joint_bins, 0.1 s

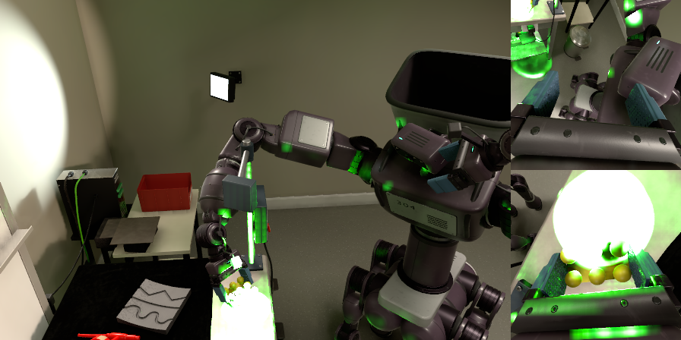R joints -52 132 58 91 -32 46 -87, 693 -330 25, 2 54 -84, 100 -5 0, 83. L joints 112 63 -10 138 -55 75 45, 398 69 432, -8 -79 -61, -93 -16 34, 94. Torso joints 95. Camera 1251 277 862, -65 -60 -48, -67 74 -3

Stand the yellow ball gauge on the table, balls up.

131 127 128 129 127 130 130 199 128 128 128 128 128 128 128 255 128
